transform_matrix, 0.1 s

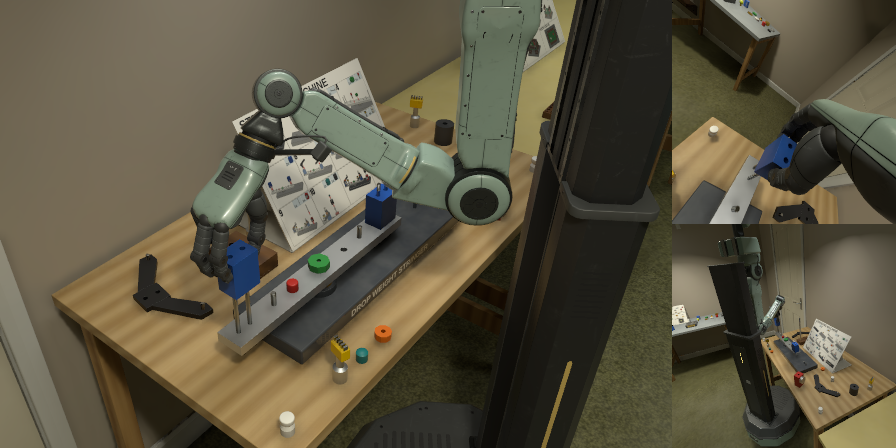R 418 103 234, 1 -1 -100, 57 82 0, 48, tips 19 23 148, 30 89 150, 8 89 150, -13 52 67. Base. Camera 209 894 895, 6 -80 -59, -100 -7 1
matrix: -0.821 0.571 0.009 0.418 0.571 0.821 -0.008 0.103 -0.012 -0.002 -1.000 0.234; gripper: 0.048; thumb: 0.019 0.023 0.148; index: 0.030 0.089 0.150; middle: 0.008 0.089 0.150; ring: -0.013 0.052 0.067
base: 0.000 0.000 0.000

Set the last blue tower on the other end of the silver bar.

matrix: -0.821 0.571 0.010 0.418 0.571 0.821 -0.008 0.103 -0.013 -0.001 -1.000 0.230; gripper: 0.033; thumb: 0.023 0.055 0.140; index: 0.029 0.072 0.147; middle: 0.007 0.073 0.145
